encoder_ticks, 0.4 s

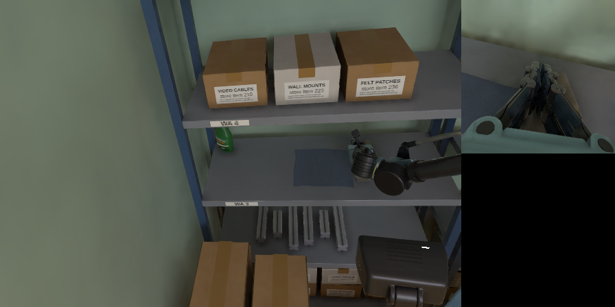R joints -99 15 128 -65 61 -106, 346 722 30, 70 61 -38, 67 -75 3, 3. Camera -683 70 958, 43 66 -62, 77 -62 -12
923,2218,3506,1312,2737,846,3

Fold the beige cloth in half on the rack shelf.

914,2211,3495,1293,2744,870,0
